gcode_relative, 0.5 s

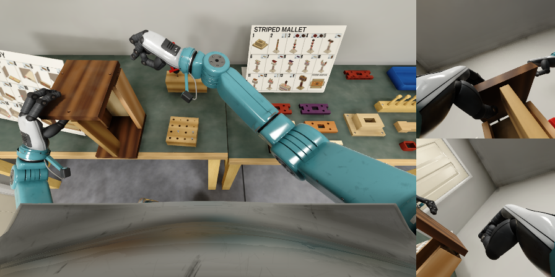R 519 198 1153, 28 84 -47, 15 45 88, 0, tips 21 44 80, 18 46 124, 6 44 74. L 411 396 1087, 89 -45 -3, -5 -4 -100, 45, tips 15 -17 124, 21 -77 125, 4 -77 125. Base. Head 0 62. Camera 95 0 1479, 47 0 -88, 0 -100 0

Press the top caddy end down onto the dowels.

T2 G91 G1 X-10.1 Y5.0 Z0.0 A0.0 B0.0 C0.0 S50.1
T2 M100 (thumb) 0.9 1.6 0.0
T2 M100 (middle) 0.0 -1.3 0.1
